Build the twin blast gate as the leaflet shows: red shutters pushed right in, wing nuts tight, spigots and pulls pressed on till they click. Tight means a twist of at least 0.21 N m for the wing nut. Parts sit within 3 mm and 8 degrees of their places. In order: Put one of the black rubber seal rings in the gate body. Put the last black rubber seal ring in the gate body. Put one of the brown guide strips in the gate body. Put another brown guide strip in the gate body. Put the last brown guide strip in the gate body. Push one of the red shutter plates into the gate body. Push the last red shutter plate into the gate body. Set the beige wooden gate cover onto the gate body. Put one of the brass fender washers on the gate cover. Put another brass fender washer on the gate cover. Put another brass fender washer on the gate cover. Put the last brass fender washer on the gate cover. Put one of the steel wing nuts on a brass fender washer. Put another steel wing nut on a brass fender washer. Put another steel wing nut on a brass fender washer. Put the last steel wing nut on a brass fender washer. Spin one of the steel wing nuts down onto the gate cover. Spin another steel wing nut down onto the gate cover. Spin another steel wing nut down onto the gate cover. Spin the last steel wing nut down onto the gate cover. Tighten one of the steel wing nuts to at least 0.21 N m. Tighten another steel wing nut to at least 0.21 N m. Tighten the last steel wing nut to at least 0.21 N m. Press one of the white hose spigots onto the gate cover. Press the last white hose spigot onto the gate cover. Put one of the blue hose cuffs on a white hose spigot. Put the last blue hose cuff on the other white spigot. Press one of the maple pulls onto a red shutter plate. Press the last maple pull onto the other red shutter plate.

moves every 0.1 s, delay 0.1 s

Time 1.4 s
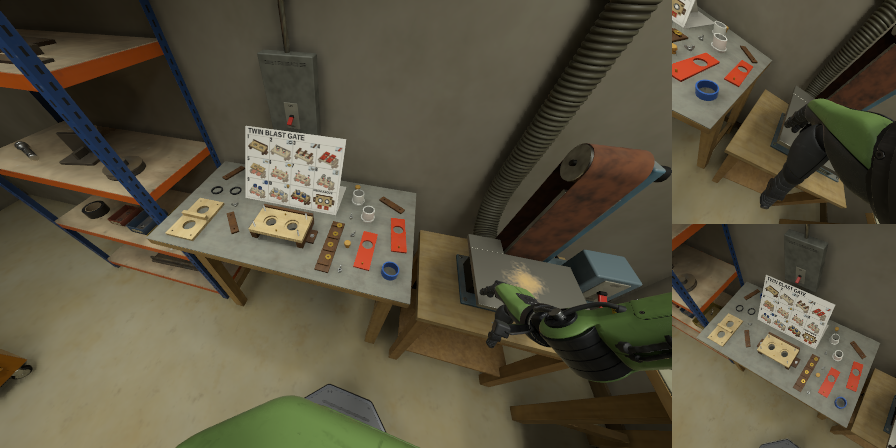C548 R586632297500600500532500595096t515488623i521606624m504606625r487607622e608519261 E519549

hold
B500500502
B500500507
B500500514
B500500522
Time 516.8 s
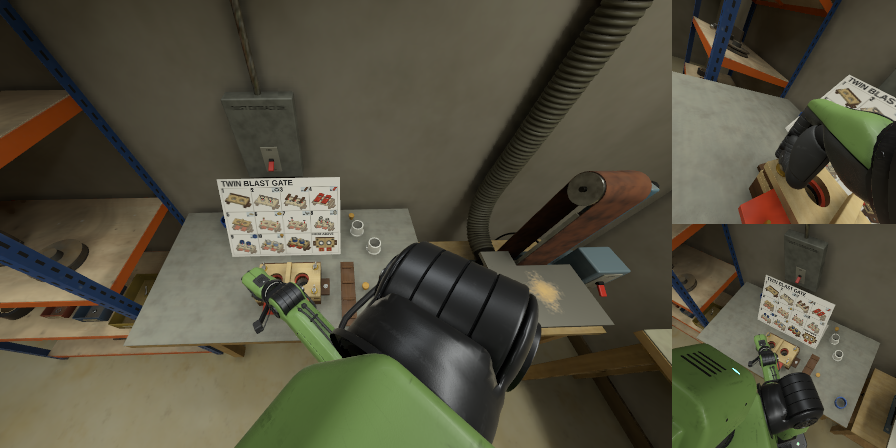C551 R434673321468594515432467565000t521544580i518545623m506543575r490540566e522636251 E451552

hold
hold
Ri499505502
Ri499505502
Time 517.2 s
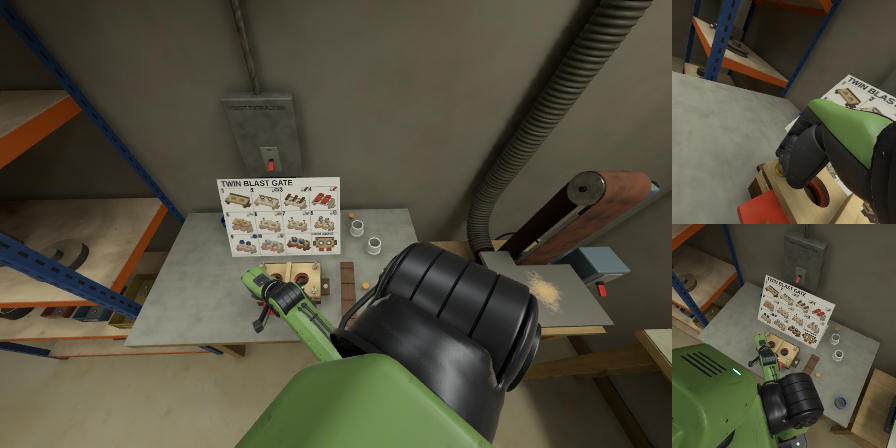C551 R434673321468594515432466565000t521544580i517547624m506543575r490540566e522636251 E451552

R501501502
R502501504
R504501505500501499500
R507501505i500501500
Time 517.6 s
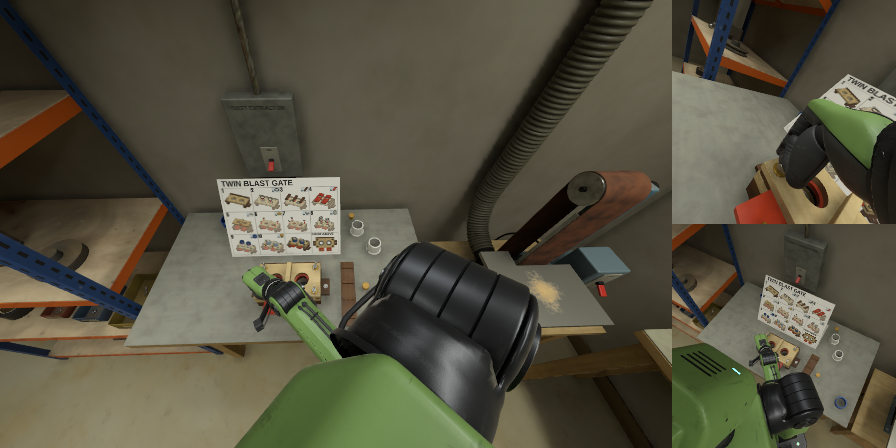C551 R434673322468594515432466565000t521544580i517550625m506543575r490540566e522636252 E451552

R509501504
R511501503500501499500
R511501501
R511500499
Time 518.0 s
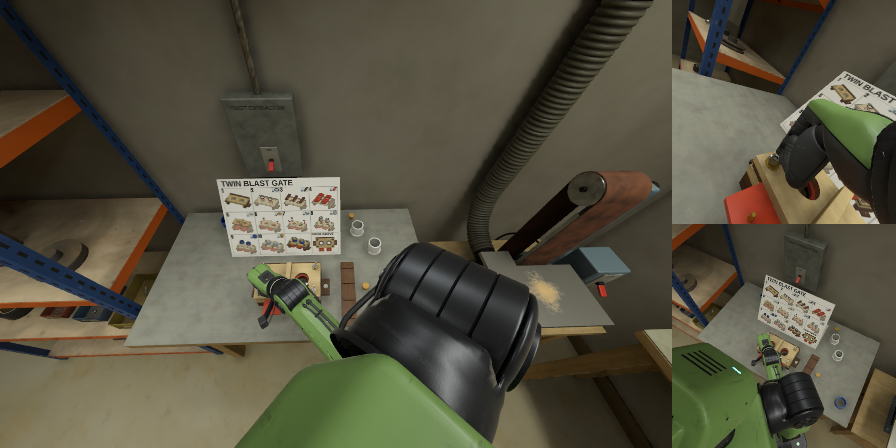C551 R437673324470594516432467566000t521544580i517550625m506543575r490540566e525637253 E451552

R510500498501501500500i499501500
R510500497
R509500496
R508500494
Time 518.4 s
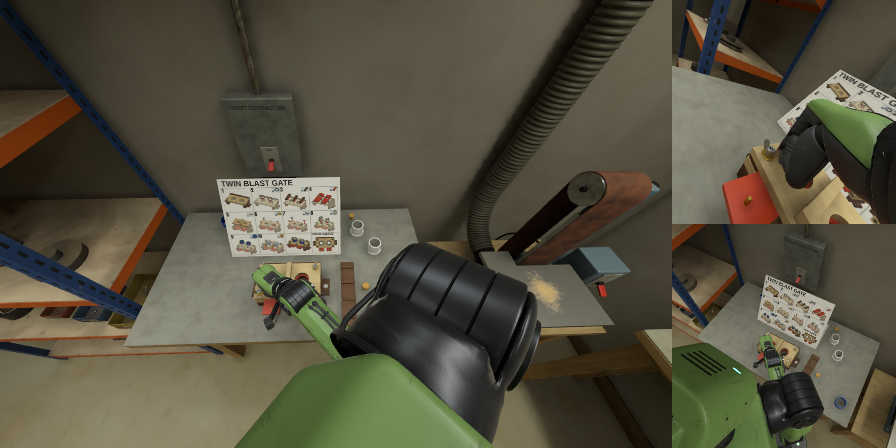C551 R442673323470594517433467566000t521544580i517550625m506543575r490540566e529636252 E451552

R505500493
R502501493i499500500
R500501493
R499500494i500499500
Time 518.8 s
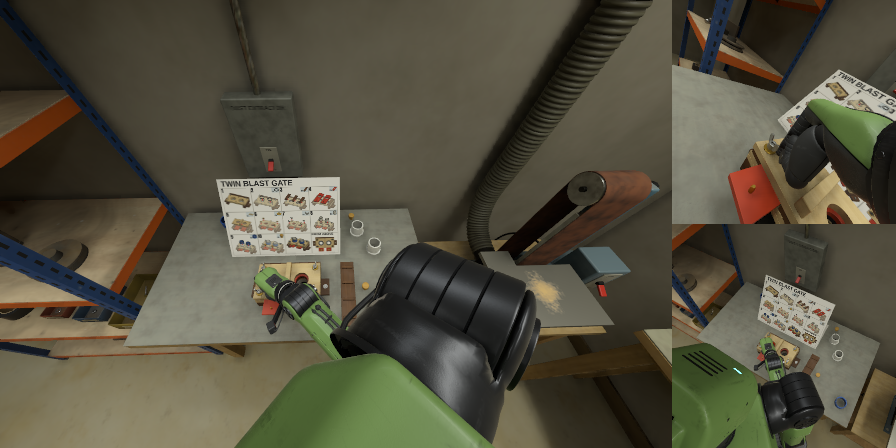C551 R443673321470594517433467566000t521544580i517550625m506543575r490540566e530636250 E451552

R498500496500500500500i500498499
Ri500497499
R499500499
Ri499500500
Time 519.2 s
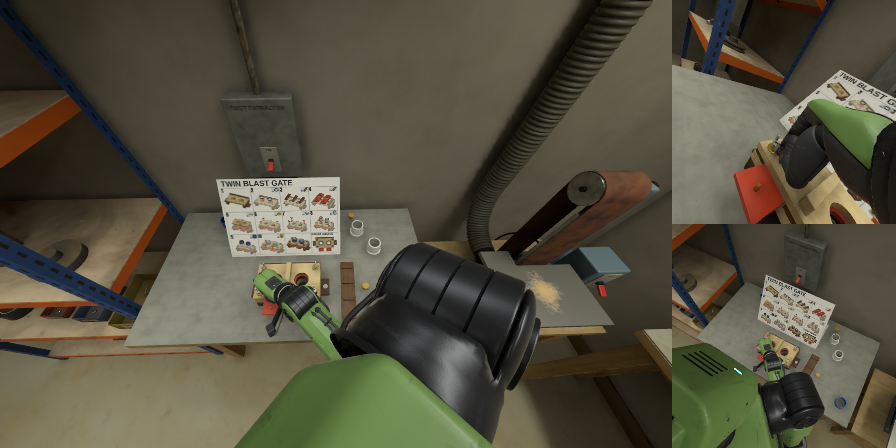C551 R443673320470594516433467566000t521544580i517549625m506543575r490540566e530636248 E451552

Ri500497499
hold
R499499498
R498499497500500500500i500497499
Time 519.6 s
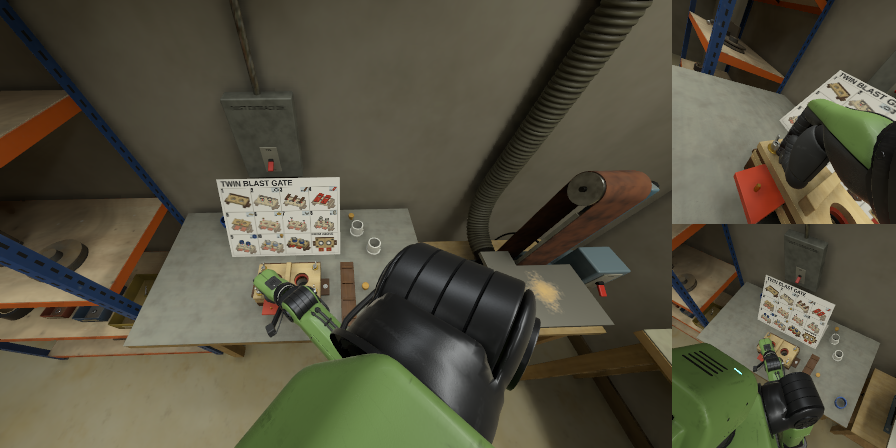C551 R443673320470594516433467566000t521544580i517549625m506543575r490540566e530636248 E451552

R496499495i500497499
R494499495500499500500
R492499495i500497499
R490499497
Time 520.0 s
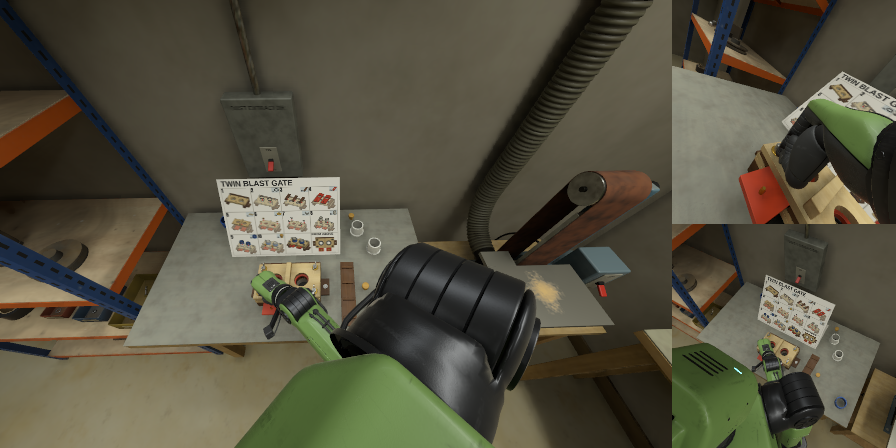C551 R441673318469594516432467565000t521544580i517547624m506543575r490540566e528635247 E451552

R489500498499499501500
R488500499
R489500501
R490499503i499502501
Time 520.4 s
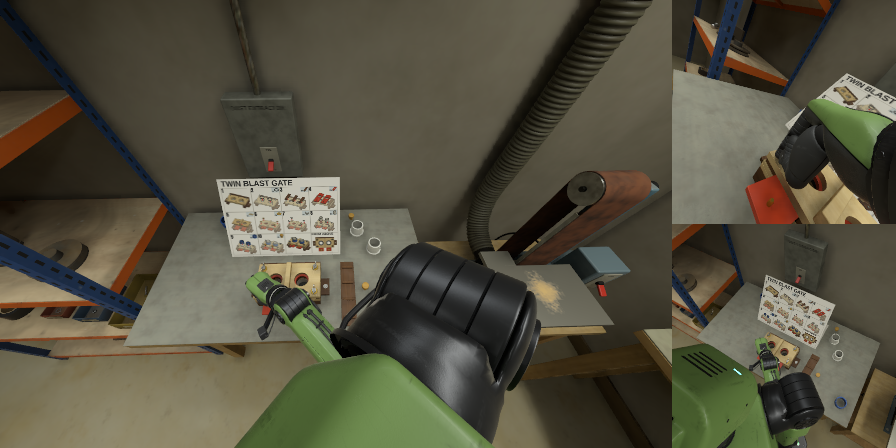C551 R438673318469594515432467565000t521544580i518544623m506543575r490540566e525635247 E451552

R492499505i499503501
R494500506
R496500506
R498500507i499504501
